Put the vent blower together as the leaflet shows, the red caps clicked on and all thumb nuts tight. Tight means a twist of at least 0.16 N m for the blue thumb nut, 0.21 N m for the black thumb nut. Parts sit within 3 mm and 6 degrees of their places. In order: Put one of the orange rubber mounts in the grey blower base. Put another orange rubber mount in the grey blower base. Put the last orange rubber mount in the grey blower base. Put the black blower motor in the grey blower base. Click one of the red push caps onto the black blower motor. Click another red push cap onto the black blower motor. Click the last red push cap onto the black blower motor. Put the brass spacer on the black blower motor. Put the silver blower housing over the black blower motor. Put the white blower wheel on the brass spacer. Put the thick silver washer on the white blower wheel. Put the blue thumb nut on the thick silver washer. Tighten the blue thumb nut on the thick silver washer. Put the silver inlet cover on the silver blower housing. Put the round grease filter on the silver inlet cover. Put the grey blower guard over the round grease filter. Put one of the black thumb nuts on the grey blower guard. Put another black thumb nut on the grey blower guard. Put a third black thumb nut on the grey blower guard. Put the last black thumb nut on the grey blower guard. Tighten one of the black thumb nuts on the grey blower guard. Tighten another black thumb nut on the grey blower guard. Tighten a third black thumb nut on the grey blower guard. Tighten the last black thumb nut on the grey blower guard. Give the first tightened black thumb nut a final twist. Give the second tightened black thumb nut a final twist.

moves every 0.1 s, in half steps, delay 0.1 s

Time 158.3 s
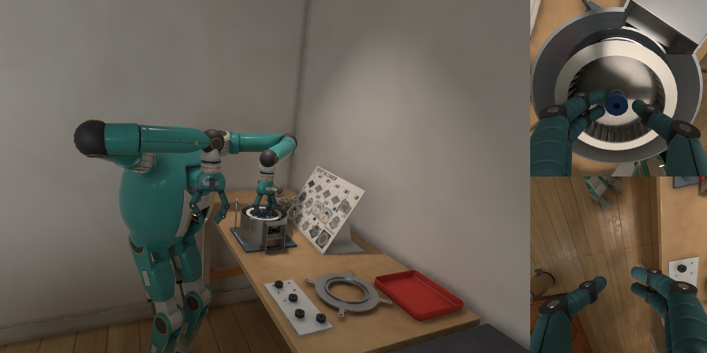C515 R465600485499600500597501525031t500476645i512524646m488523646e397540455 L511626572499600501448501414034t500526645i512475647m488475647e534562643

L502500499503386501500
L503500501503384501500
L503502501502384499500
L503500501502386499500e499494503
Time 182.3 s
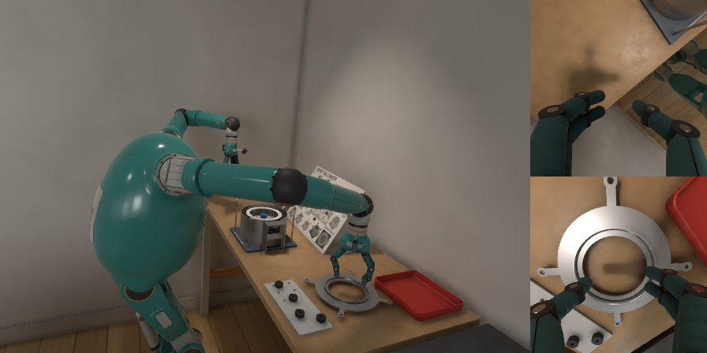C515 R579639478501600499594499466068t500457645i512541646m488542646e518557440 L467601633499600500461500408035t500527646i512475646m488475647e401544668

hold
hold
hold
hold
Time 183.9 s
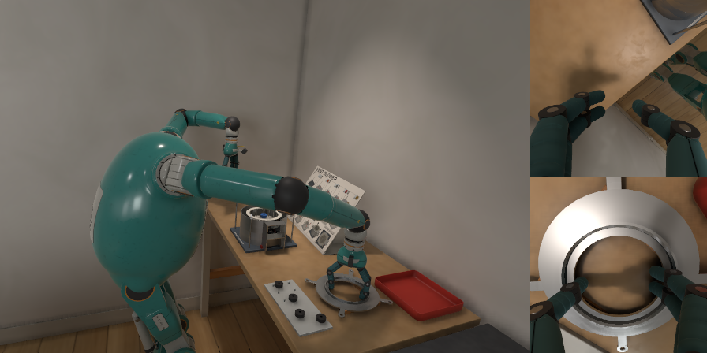C515 R577651478500600498593500464080t500452646i512548647m488548647e520564441 L467601633499600500461500408035t500527646i512475646m488475647e402544668

Rt500493500i500507500m500507500
Rt500492500i500508500m500508500
Rt500490499i500509499m500509499
Rt500489499i500510499m500509499
Rt500488499m500510499
Rt500487499i500511499m500511499
Rt500486498i500512498m500512498
Rt500485498i500513498m500513498
Rt500483498i500514498
Rt500482497i500515498m500514497
Rt500481497m500515497
Rt500480496i500516497m500516497
Rt500479496i500517497
Rt500478496i500518497m500517497
Rt500477496i500519497m500518497
Rt500476496m500519497
Rt500475496i500520497m500519497
Rt500474495i500520496
Ri500521496m500520497
Rt500473495m500521497
Rt500473494i500522495m500521496
Rt500472494i500523495m500522496
hold
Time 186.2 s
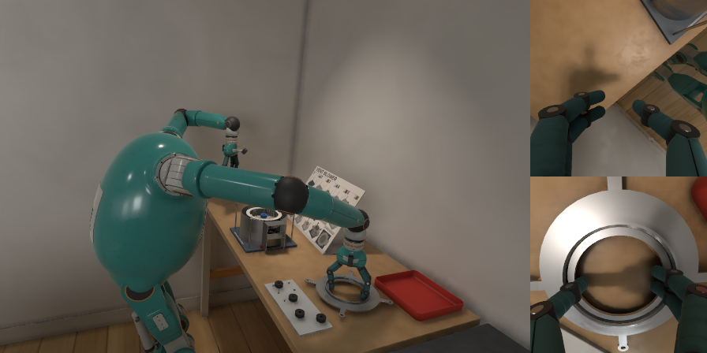C515 R577651478500600498593499464081t500452645i512550647m488550647e519563441 L467601633499600500461500408035t500527646i512475646m488475647e402544668

Rt500471494i500524496m500523496
Rt500470493i500524495
Ri500525495m500524495
Rt500469493
Rt500468493i500525495m500524495
Rt500468492i500526494
Rt500467492m500525495
Ri500527494m500526494
Rt500466492
R500498500
R500480500t500465491i500528493m500527494
R497456504
R490428516501492502500i500529493
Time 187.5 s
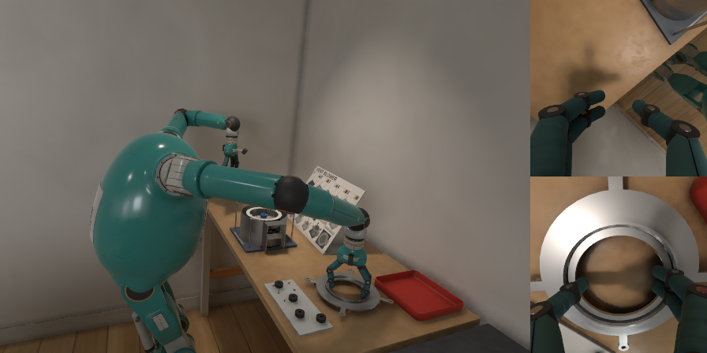C515 R577649478500600498593500465081t500453645i512551647m488551647e519563441 L467601633499600500461500408035t500527646i512475646m488475647e402544668

R478414527501484502500m500528493e493456495
R466414547500476500500
R454424560500472500500i500530492m500528493
R448436570501470502500m500529493
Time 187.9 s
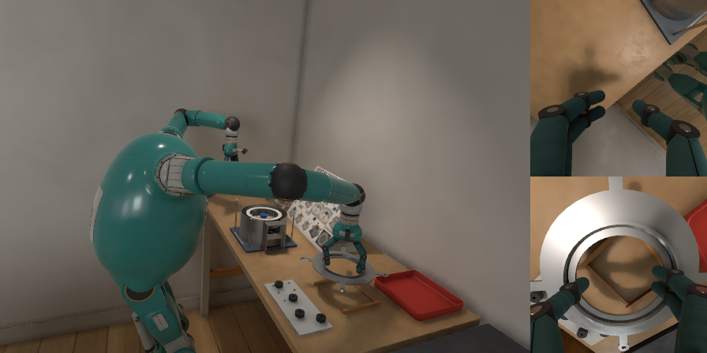C515 R571631486500600499598500478081t500453645i512551647m488551647e517554439 L467601633499600500461500408035t500527646i512475646m488475647e402544668

R444444574501468502500
R440452580500468500500m500529492
R441458582500468500500t500464492i500531492m500529492
R439462583501466502500t500463492e515480537
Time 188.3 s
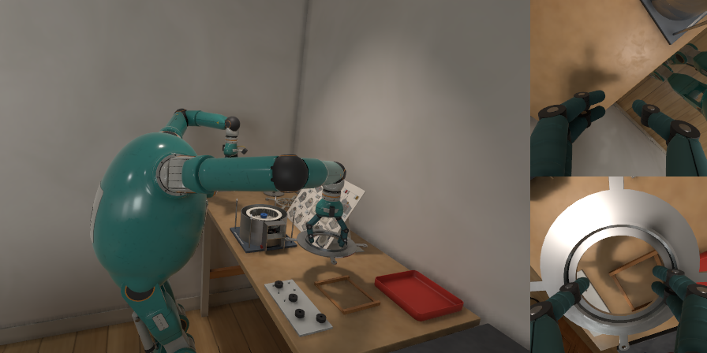C515 R557618505500600499600500505081t500453645i512552647m488552647e518549443 L467601633499600500461500408035t500527646i512475646m488475647e402544668

R437468582499468503500i500531491m500530491e517482541
R438472584500468500500e518486549
R436476585501468502500t500463491e519490551
R437474587501468502500i500532491e520486560
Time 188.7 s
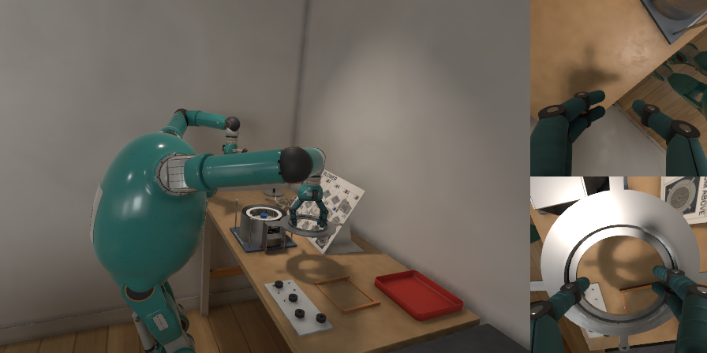C515 R545613522500600499596500527081t500453645i512552647m488552647e521546450 L467601633499600500461500408035t500527646i512475646m488475647e402544668

R434482586501468502500t500462491m500530492
R437482587502468499500
R437484587500466500500
R437488587500466500500m500531492
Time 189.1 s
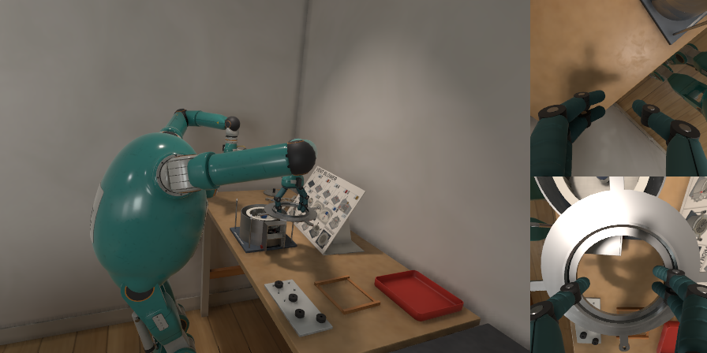C515 R529608543500600499585501553081t500454645i512552647m488552647e526544469 L467601633499600500461500408035t500527646i512475646m488475647e402544668

R437492587500466500500e505492585
R437496587503464501500t500461491i500532490e500494588
R438500584503464501500i500533490m500531491e495500586
R444506574500466500500
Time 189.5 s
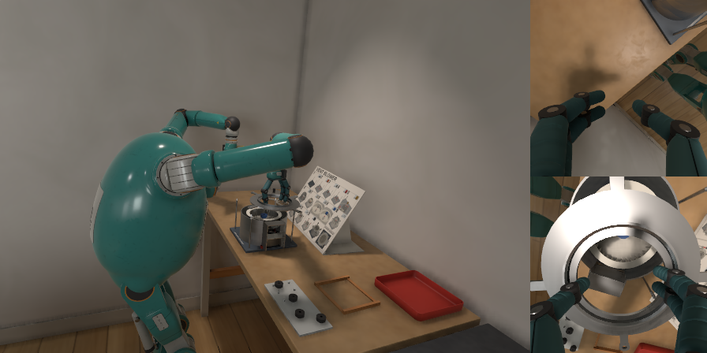C515 R516608562500600500568501574081t500454645i512552647m488552647e527543489 L467601633499600500461500408035t500527646i512475646m488475647e402544668

R455510561500470500500
R471520540502480499500t500460490m500531491
R484520522502488499500
R495512507
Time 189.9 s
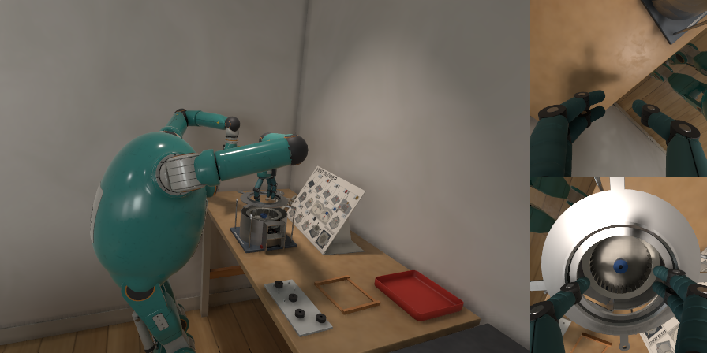C515 R509612572500600499554500584081t500454645i512552647m488552647e525546500 L467601634499600500461500408035t500527646i512475646m488475647e402544668

Rt500459490
R500500500i500533490
Rm500532491
hold
R500498500500498500500
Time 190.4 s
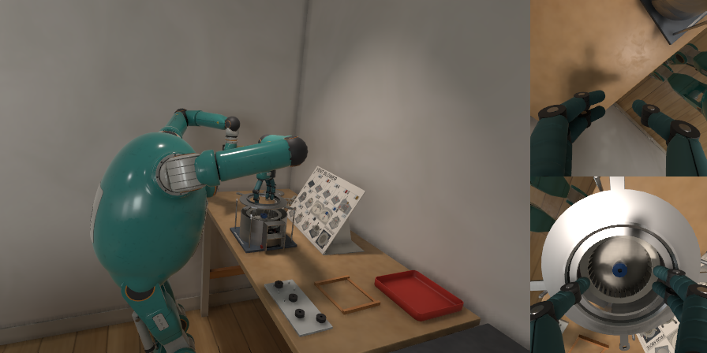C515 R508612572500600500554500584081t500454645i512552647m488552647e525546500 L467601633499600500461500408035t500527646i512475646m488475647e402544668

R506502495500484500500t500458490
R511506490502472499500i500534490
R509510491502478499500
R504512495500490500500
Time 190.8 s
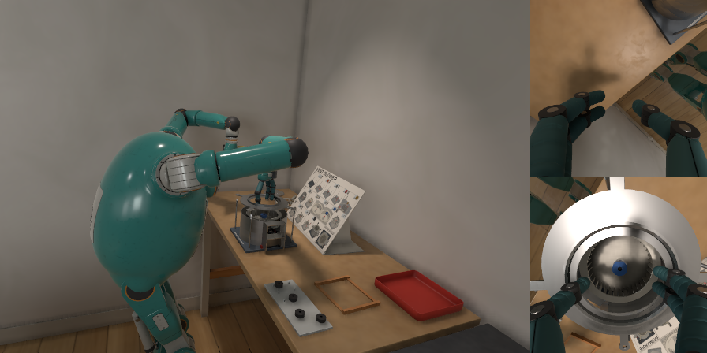C515 R510613571500600500544500590081t500454646i512552647m488552647e526547499 L467601634499600500461500408035t500527646i512475646m488475647e402544668

R502510499500496500500t500457489
R500506500i500534489
R500506500t500457488
R500506500m500533490
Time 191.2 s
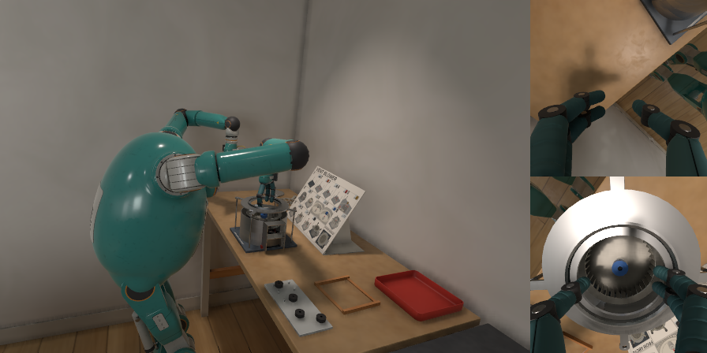C515 R510615571500600500540500592081t500454646i512552647m488552647e526549498 L467601634499600500461500408035t500527646i512475646m488475647e402544668

R500512500t500456488
R500518500i500535489
R500522500
R500520500
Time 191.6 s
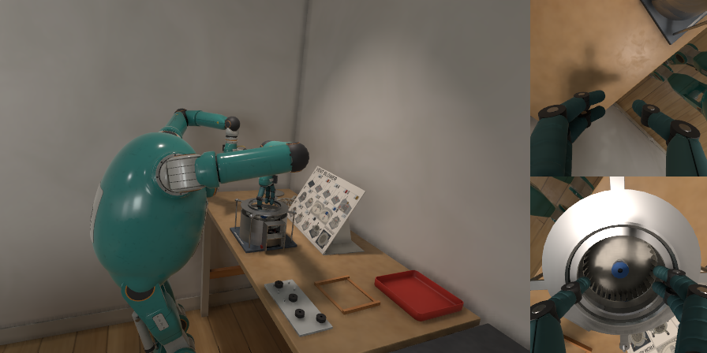C515 R510619571500600500540500592081t500454646i512552647m488552647e527551498 L467601633499600500461500408035t500527646i512475646m488475647e402544668

R498520501
R498520501
hold
R500502500e500492500
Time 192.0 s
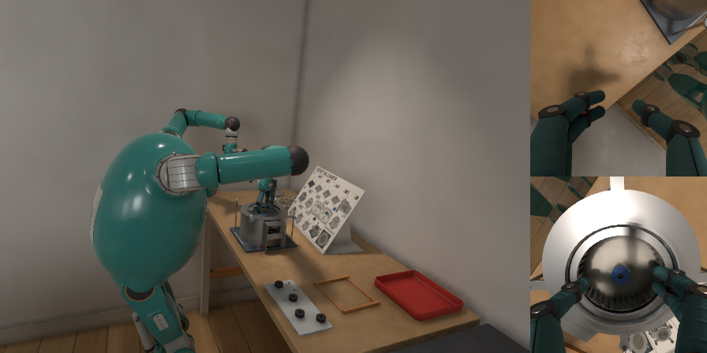C515 R510624571500600500540500592081t500454646i512552647m488552647e527554499 L467601633499600500461500408035t500527646i512475646m488475647e402544668

hold
Ri500536489m500534490
Rt500476496i500515497m500514497
Rt500498500i500494500m500494500
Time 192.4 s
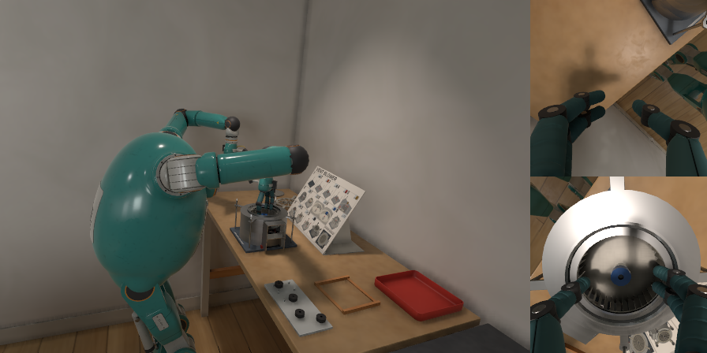C515 R510624571500600500540500592081t500453646i512551647m488551647e527552499 L467601633499600500461500408035t500527646i512475646m488475647e402544668

Rt500502500i500490500m500490500
Rt500501500i500496500m500496500
Rt500507499i500492500m500492500
Rt500520498i500484499m500484499
Rt500498500i500497500m500497500
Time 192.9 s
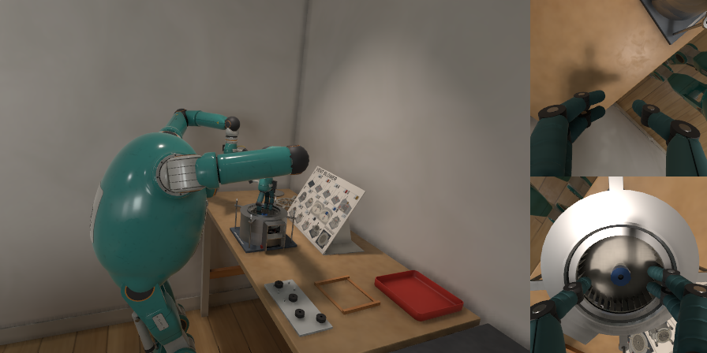C515 R510624571500600500540500592068t500458646i512543647m488543647e527552499 L467601633499600500461500408035t500527646i512475646m488475647e402544668

Rt500501500i500498500m500498500
Rt500493500i500505500m500505500
hold
Ri500502500
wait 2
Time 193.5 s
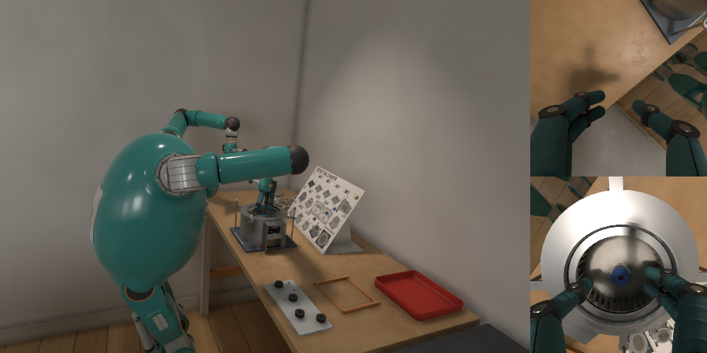C515 R510624571500600500540500592065t500458645i512541646m488541646e527552499 L467601633499600500461500408035t500527646i512475646m488475647e402544668

hold
R500480500 L485506514500490500500t500495500i500504500m500505500
R501460497 L470512533500478500500
R503450492 L449520553500468500500i500504500
R504452482499502498500 L433526571500462500500t500497499i500502500
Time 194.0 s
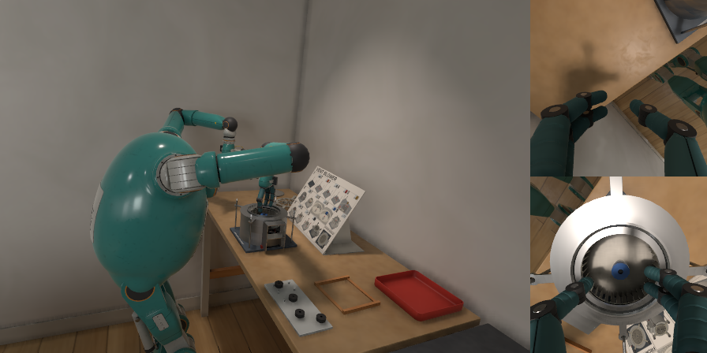C515 R510617570500600500540500592065t500458645i512541646m488541646e527549497 L460604640499600500475500403026t500522646i512478646m488479647e392543667

R514458457499504498500 L423530582502458499500t500492498i500505499m500505499
R522464433498506501500 L419532587502456499500t500499500i500501500m500501500
R527470416499508503500 L419532587500456500500m500499500
R531474407500508500500e495482403 L420532589500456500500i500499501e430480455
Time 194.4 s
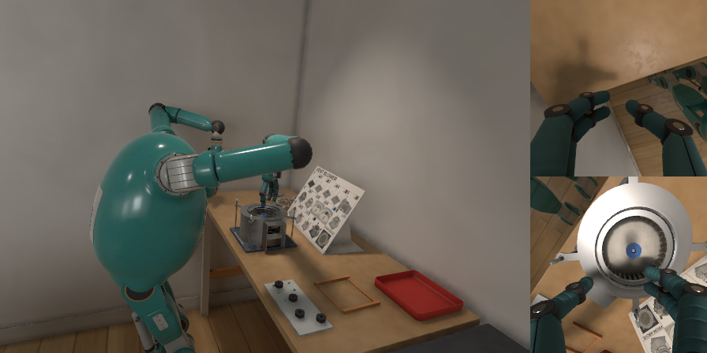C515 R515608557500600500544500590065t500458645i512541646m488541646e527545483 L443611659499600500508500400021t500519645i512481646m488481646e370537658

R532476405500508500500e489482400 L419532587502456499500e444486461
R529480404498508501500e483488401 L423530582502458499500t500501500
R528484402498508501500e477492404 L432526573503462501500
R531486403498508501500e471494405 L445522560503468501500
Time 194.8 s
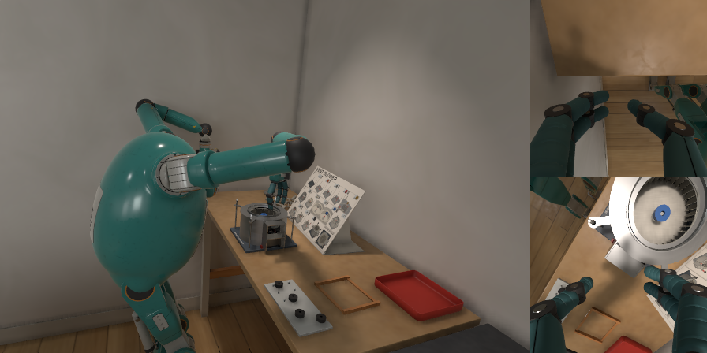C515 R521604535500600500549499587065t500458645i512541646m488541646e524542460 L425617677499600500538500408024t500521645i512480647m488480646e360535651

R531486403498508501500 L461516543502474499500
R529484408497508499500 L473508530502480499500
R523492418497506499500 L485506514
R520492434498506501500
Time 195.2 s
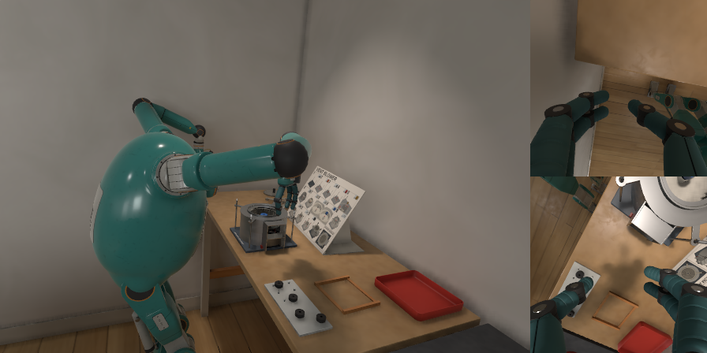C515 R527601515500600500554500584065t500458645i512541646m488541646e516541442 L419620684500600501552501414024t500521645i512480647m488480646e359534649

R516494452498506501500
R511496465
R504498482
hold
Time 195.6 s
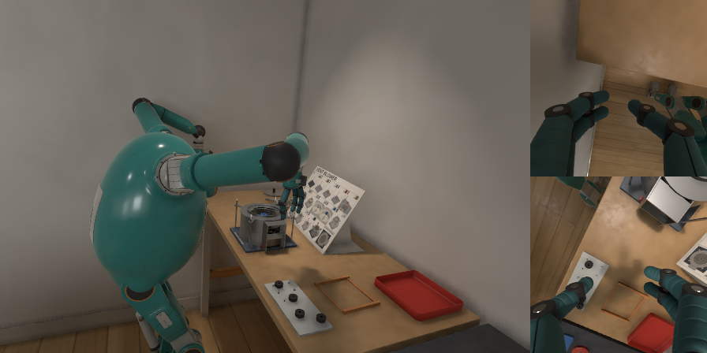C515 R529600507500600499556501583065t500458645i512541646m488541646e512541436 L419620684500600501551501414024t500521645i512480647m488480646e359534649

hold
hold
B500501497
B500505490
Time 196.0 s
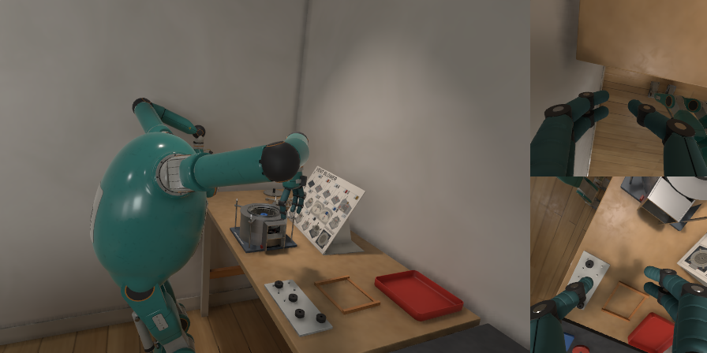C515 R529600507500600499556501583065t500458645i512541646m488541646e511541435 L419620684500600501551501414024t500521645i512480647m488480646e359534649

B499509480
B498514470
R499500503 B498519460
B499524450
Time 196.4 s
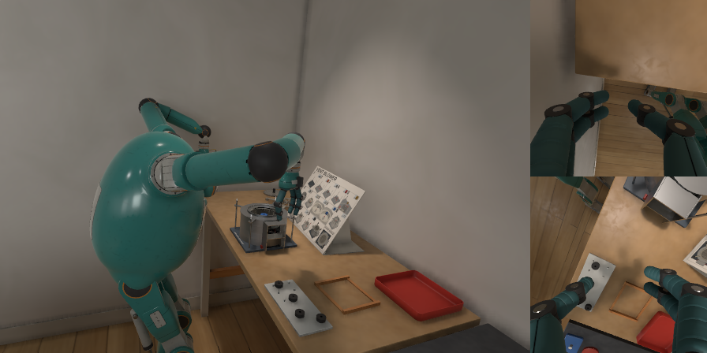C515 R525600503500600499562501579065t500458645i512541646m488541646e504541433 L428620687500600501545501411024t500521645i512480647m488480646e364534655

B499527442
B499530436
B498532431
B498534426
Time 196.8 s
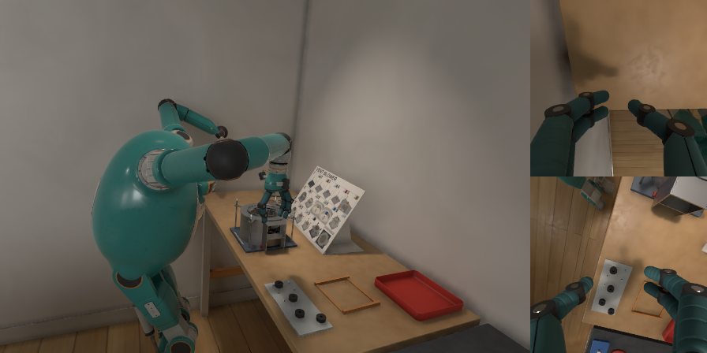C515 R514600495499600499575501566065t500458645i512541646m488541646e481541431 L451620694500600501528501404024t500521645i512480647m488480646e381534673

B499536423
B499537421
B499536422
B499535424
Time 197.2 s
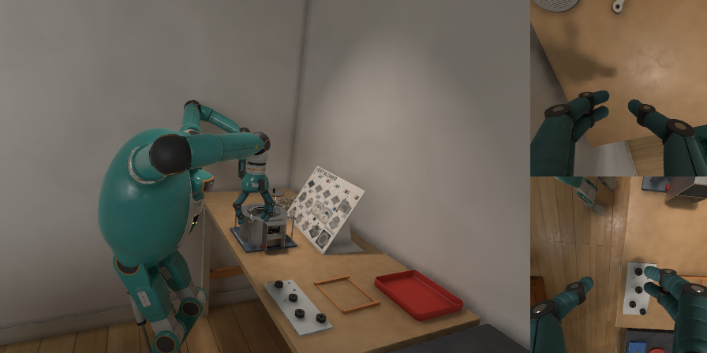C515 R494600488499600499590501543065t500458645i512541646m488541646e442541435 L487620696500600501501501400024t500521645i512480647m488480646e418534696

B499534427
R502500499500502500500 B498532431
B498530436
R500500500500500500500 B499526443
